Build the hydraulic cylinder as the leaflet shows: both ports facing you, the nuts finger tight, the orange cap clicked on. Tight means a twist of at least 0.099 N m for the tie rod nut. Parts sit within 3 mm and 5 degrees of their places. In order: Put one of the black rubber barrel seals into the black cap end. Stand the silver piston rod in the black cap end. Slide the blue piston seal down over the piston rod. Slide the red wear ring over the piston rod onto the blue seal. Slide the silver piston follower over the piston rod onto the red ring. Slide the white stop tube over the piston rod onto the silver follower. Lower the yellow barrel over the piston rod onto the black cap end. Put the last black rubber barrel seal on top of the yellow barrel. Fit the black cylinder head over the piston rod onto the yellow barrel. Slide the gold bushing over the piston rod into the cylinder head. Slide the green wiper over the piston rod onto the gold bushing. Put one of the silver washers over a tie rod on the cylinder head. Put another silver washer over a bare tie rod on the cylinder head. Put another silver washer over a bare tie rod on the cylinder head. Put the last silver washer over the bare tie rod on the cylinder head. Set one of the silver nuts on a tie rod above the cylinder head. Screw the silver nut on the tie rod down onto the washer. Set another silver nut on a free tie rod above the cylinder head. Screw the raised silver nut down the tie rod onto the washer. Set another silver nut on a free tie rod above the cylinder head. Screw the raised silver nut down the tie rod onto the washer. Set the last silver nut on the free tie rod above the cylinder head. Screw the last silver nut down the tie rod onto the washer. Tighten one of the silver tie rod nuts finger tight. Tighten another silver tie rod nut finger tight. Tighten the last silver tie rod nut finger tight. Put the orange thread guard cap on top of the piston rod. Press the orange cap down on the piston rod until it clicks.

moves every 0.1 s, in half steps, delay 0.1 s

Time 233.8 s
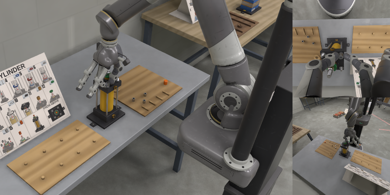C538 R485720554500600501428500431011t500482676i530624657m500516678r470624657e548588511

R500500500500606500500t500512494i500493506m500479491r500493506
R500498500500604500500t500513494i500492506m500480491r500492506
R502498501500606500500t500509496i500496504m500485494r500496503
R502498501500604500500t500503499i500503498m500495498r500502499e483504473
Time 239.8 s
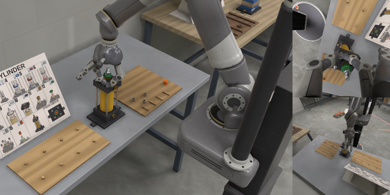C538 R484720555501600501410500544008t500482676i530614665m500514678r470615665e544589505

R501500498500470500500t500497500m500503500
R500500500500412500500t500496500m500503499r500502498e510498513
R500500500500394500500i500500501r500501499
R500500497500394500500t500498500m500502500r500501499
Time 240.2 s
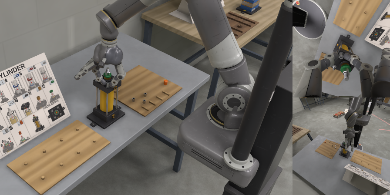C538 R485720554500600501401500517015t500479676i530621661m500518678r470619661e544589505

R501500498500394500500i500501499m500502500r500502498
R502498501500396500500t500505500i500504496m500496500r500505496
R500498500500396500500
R500500500500444500500t500505500
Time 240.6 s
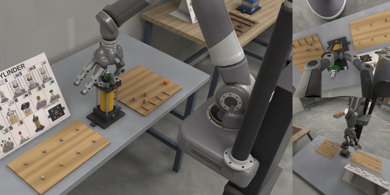C538 R485720554499600501421500439014t500480676i530620661m500517678r470624658e548588510

R500502500500532500500t500499500m500495500
R497502500500590500500t500503499m500495498
R497500500500604500500t500508497i500501499m500487495r500496503e480504476
R500500503500606500500t500514494i500497502m500482491r500492506
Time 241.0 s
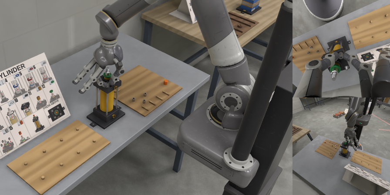C538 R485720554500600501407500464009t500481676i530620661m500514678r470625657e547589510

R502500501500606500500t500515494i500494505m500481491r500493506
R502498501500604500500t500507497i500499501m500490496r500499501
R502498501500604500500t500499500i500506495m500500501r500505496
R502498501500580500500t500497500i500506495m500502500
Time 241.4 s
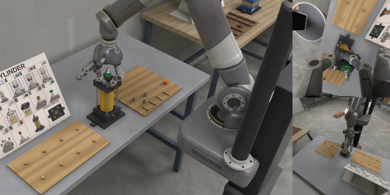C538 R484720554501600501410500544008t500483675i530615666m500514678r470619662e544589505

R502498501500536500500t500496501m500503500
Rt500496500m500503499
hold
Ri500505496m500503500
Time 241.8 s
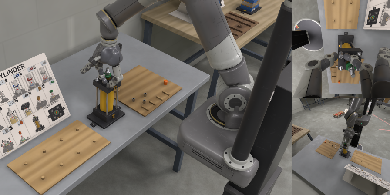C538 R485720555501600501425500566015t500478676i530616664m500517678r470623659e542590503

R500500500500476500500i500506495r500501499
R498500499500432500500
R500500500500404500500i500505496r500501499
R500500500500396500500r500501499e512496517
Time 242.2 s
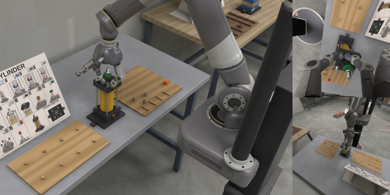C538 R484720554501600501407500536019t500477676i530621660m500520678r470624658e544589505

R501500498500394500500
R501500498500394500500i500502498
R501500498500396500500t500504500i500501499m500496500
R501500498500396500500
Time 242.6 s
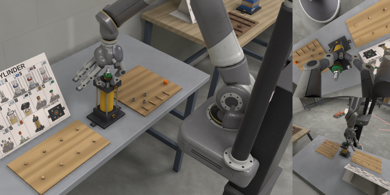C538 R485720554500600501410500456019t500477676i530624657m500520678r470624657e547589509

R500500500500446500500t500504500m500496500
R499500502500532500500t500504500m500496500
R497500500500588500500t500500501m500499500
R498500499500606500500t500504498i500497502m500492497r500497502e482504475
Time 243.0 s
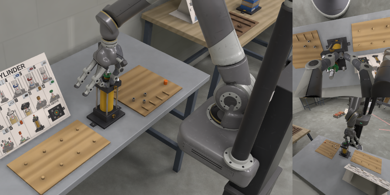C538 R485720554500600501417500445011t500481676i530625657m500516678r470624657e548588511

R500500500500608500500t500510495i500493506m500485493r500493506
R500500500500606500500t500514494i500493506m500480491r500492506
R502498501500604500500t500506498i500498501m500491496r500498501
R502498501500604500500t500499501i500504496m500501501r500505496
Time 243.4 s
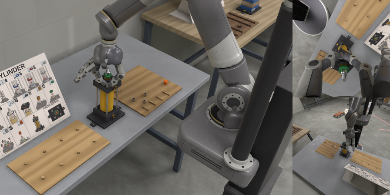C538 R485721554501600501403500525008t500483675i530618662m500514677r470617663e544589506

R502498501500554500500t500497501m500503501
R500498500500468500500t500496500m500504500r500504497
R500500500500412500500t500496500m500503500
R502500501500396500500m500503500
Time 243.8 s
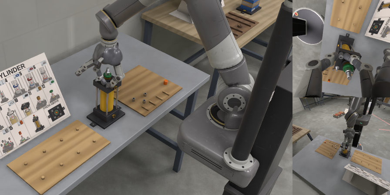C538 R484720554501600501407500536014t500479676i530623658m500517678r470623658e543589505

R501500498500394500500i500501499r500501499e513496516
R501500498500394500500i500502499
R501500498500396500500t500505500m500496500r500501499
R500500500500396500500
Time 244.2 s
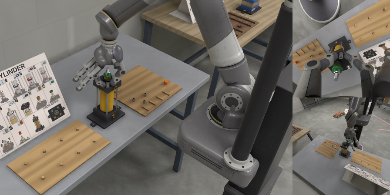C538 R485720554500600501410500456019t500477676i530625656m500519678r470624657e547589509

R500500500500444500500t500505500m500495500
R500500500500532500500t500505500m500495500
R498500499500590500500t500503499m500496499
R497500500500606500500t500507497i500497503m500488495r500495504
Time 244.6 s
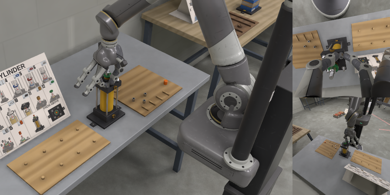C538 R485720554500600501416500445010t500482676i530625657m500515679r470625657e548588511

R499500502500606500500t500512494i500493506m500482491r500493506
R500498503500604500500t500514493i500491507m500480490r500492506e484504475
R500498503500604500500t500507497i500498502m500490496r500499501
R502498501500604500500t500499501i500506495m500500501r500505496
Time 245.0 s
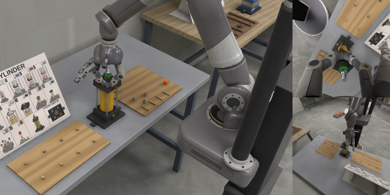C538 R485721554501600501403501524007t500483675i530617663m500514677r470617663e545589506

R502498501500556500500t500498501m500502501
R502498501500468500500t500497500m500503500
R500500500500410500500t500496500m500504500
R501500498500394500500t500496500
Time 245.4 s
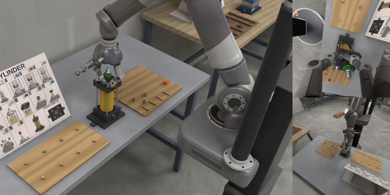C538 R485720555501600501407500536013t500480676i530624658m500517678r470623658e543590505

R501500498500394500500m500503500
R501500498500396500500t500499500r500501499
R501500498500396500500t500506500m500494500r500502499e511496514
R501500498500396500500m500494500
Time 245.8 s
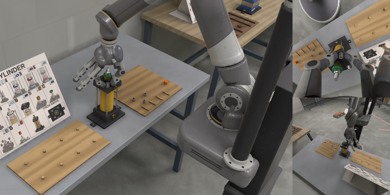C538 R485720554500600501410501456019t500477676i530624657m500520678r470623658e547589510

R500500500500444500500t500506500m500494500
R499500502500532500500t500502499m500498499
R497500500500590500500t500506497i500499501m500490496r500497502
R497500500500606500500t500511495i500495504m500482492r500494505
